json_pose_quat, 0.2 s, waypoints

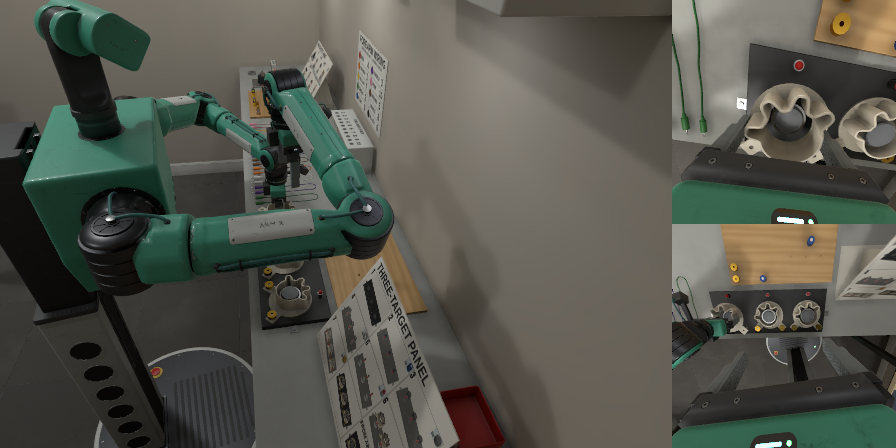R 423 31 368, 0 0 -100, 0 -100 0, 110. L 441 268 66, 0 0 -100, -16 -99 0, 96. Base. Camera 215 -825 900, 29 73 -62, 94 -34 3
{"right": {"position": [0.423, 0.031, 0.368], "rotation": [0.001, 1.000, 0.000, -0.001], "gripper": 0.110}, "left": {"position": [0.441, 0.268, 0.066], "rotation": [0.001, -0.997, 0.080, 0.000], "gripper": 0.096}, "base": [0.000, 0.000, 0.000]}

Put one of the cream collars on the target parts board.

{"right": {"position": [0.423, 0.031, 0.367], "rotation": [0.000, 1.000, 0.000, 0.000]}, "left": {"position": [0.455, 0.255, 0.095], "rotation": [-0.001, -0.997, 0.080, 0.002], "gripper": 0.086}, "base": [0.001, 0.000, 0.001]}
